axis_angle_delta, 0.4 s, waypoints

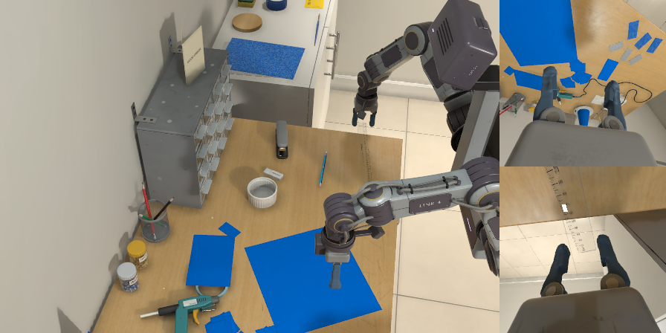R 261 -537 21, 0 0 -100, 100 -2 0, 42. L 426 268 306, 0 0 -100, 0 100 0, 72. Base. Camera 554 1058 1400, 4 -71 -71, -100 -4 -2

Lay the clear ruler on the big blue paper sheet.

right position: 0.2 -0.4 -1.7; rotation: -0.33 -0.94 -0.04 0.5
left position: 0.0 0.0 0.0
base: 0.0 0.0 0.0
